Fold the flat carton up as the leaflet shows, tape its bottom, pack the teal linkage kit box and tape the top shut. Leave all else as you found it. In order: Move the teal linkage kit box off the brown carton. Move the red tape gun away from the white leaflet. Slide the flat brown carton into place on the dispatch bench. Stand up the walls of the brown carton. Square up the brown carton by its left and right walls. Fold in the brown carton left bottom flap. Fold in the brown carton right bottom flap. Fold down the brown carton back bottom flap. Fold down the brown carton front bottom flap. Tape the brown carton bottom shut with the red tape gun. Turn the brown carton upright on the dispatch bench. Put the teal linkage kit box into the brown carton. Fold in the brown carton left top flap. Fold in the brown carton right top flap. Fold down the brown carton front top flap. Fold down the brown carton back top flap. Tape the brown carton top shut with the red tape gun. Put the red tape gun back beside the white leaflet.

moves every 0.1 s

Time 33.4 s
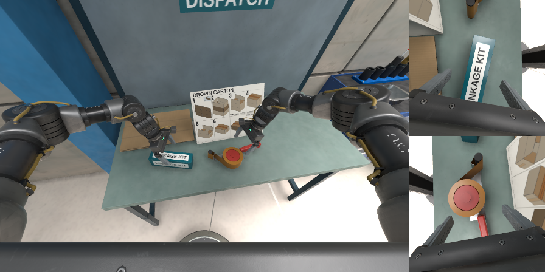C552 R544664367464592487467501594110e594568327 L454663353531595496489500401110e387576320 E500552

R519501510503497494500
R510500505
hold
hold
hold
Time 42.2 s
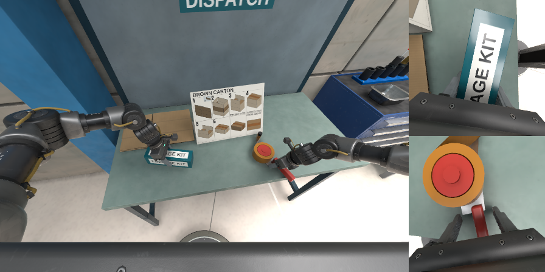C552 R590681350485594531589500545070e635580291 L455667346530595497489500401058e386579318 E500552

R497458500
R492452499499501500540
R477458500498502499500
R463469501496503498500
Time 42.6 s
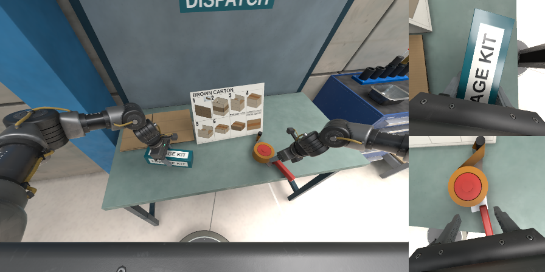C551 R585665350486594530590500543082e638571292 L455666346530595497489500401058e385579319 E500552

R450483502495504498500
R445491503494504498500
R443496502494504498500
R444496502494504497500e452500544
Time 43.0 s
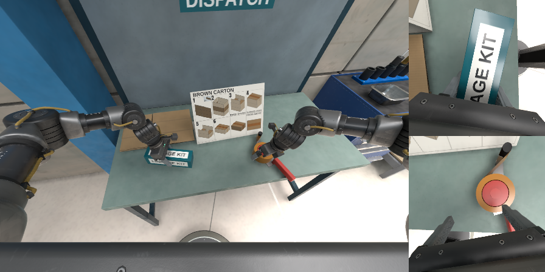C552 R564661350490597523592501538110e625571307 L455666346530595497489500401058e386579318 E500552

R445496501495505497500e448497542
R445495501495505498500 L500498499
R445496501495504498500
R446496502495504498500
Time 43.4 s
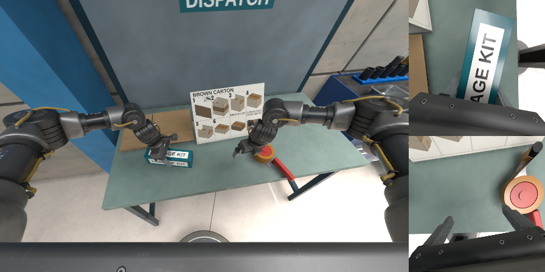C552 R543660351494598517595500533110e604571322 L455666346530595497489500401058e386579318 E500552

R455497501496503498500
R467497500497503499500e464494515
R482498500
hold
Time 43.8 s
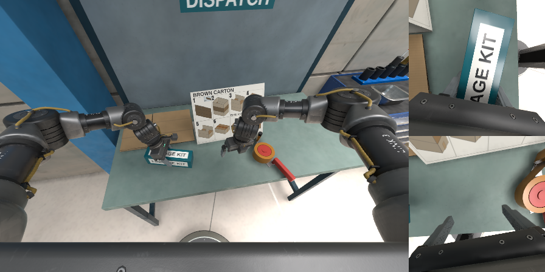C552 R531659352496599514596500529110e590570328 L456667346530595497489500401058e386579318 E500552

hold
R501500499
hold
hold
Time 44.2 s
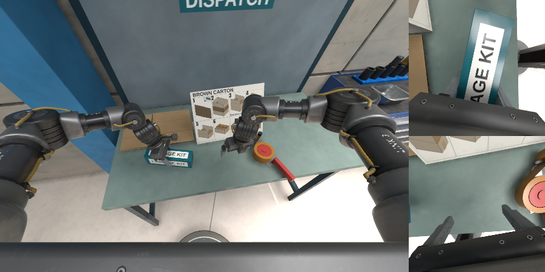C552 R531659352496599514596500529110e589570328 L455667346530595497489500401058e386579318 E500552

hold
B500500505
B500500513
B500500523
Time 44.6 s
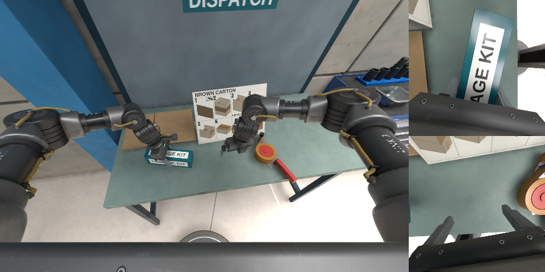C552 R531659352495599514596500529110e590570328 L455667346530595497489500401058e386579319 E500552

L498498499 B500500532
R498499500 B500500541
B500500549
L499498499 B500500557
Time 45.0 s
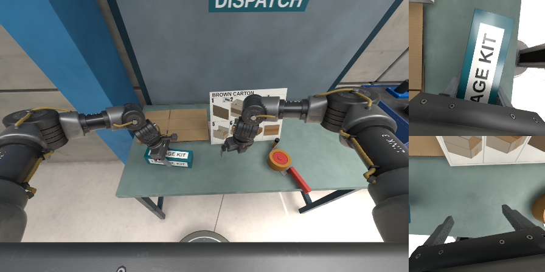C552 R531659352496599514596500529110e591570326 L455667346530595497489500401058e388579320 E500552

R499499499 B500500563
B500500569
B500500575
B500500579
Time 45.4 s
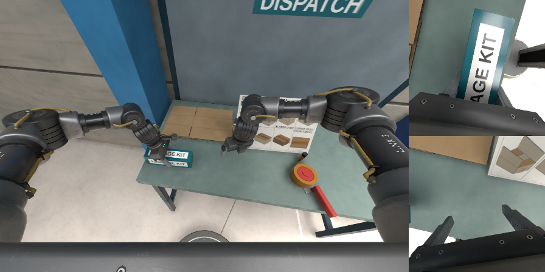C552 R531659352496599514596500529110e589570328 L455667346530595497489500401058e385579318 E500552

R499500499 L498498499500499499500 B500500581
L499498499 B500500584
B500500584
R500499499 B500500584
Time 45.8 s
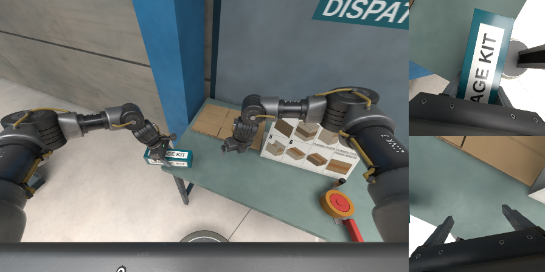C552 R531659352496599514596500529110e592570325 L455667346531595497490500401058e388579321 E500552

B500500583
B500500580
B500500576
B500500573
